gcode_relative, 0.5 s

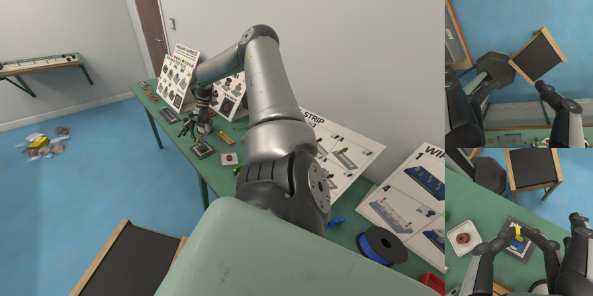R 465 -542 92, -5 49 -87, 99 11 1, 4, tips 0 -13 145, 23 88 140, 0 9 146, -23 87 140. L 454 149 214, 0 0 -100, 82 -57 0, 57, tips 0 38 145, 23 -102 130, 0 -36 146, -23 -99 133. Base. Head -63 43. Camera 92 -75 589, 33 -65 -69, -89 -46 0

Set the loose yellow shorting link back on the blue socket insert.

T1 G91 G1 X-18.1 Y-27.6 Z9.2 A-13.0 B-2.0 C10.8 S0.0
T1 M100 (index) 0.0 1.0 0.1
T1 M100 (ring) 0.0 2.4 -1.3
T2 G91 G1 X0.0 Y0.0 Z0.0 A0.0 B0.0 C0.0 S57.2
